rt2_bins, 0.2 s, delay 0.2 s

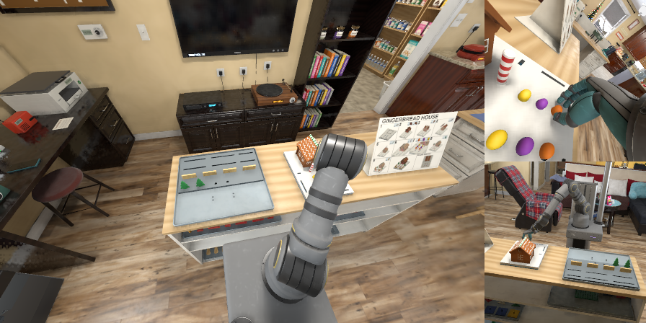R 366 -368 883, 6 -5 -100, -26 -97 3, 18, tips 11 24 104, 21 53 106, 5 55 105. Base. Camera 16 145 1554, 64 -11 -76, -17 -98 0

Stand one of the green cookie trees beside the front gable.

0 128 128 130 128 128 128 168 128 128 128 128 128 128 128 128 128 128 128 128
